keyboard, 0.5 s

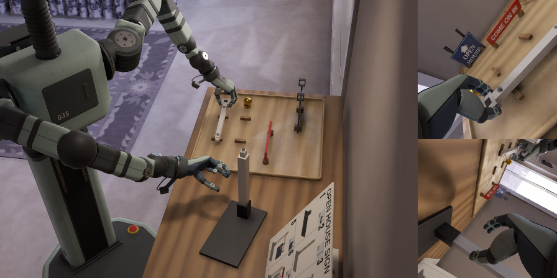R -19 1052 1046, 80 42 -42, 46 0 89, 52, tips 13 7 105, 20 71 105, 5 72 105, -9 34 55. L 6 1135 1541, 0 100 0, -98 0 20, 25, tips 13 -18 104, 20 -56 105, 5 -55 105, -8 -34 51. Base. Camera 1918, -3 65 76, 100 5 0

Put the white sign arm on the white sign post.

L> d17 r61 s32 e1 x15 ring 0 -1 -3
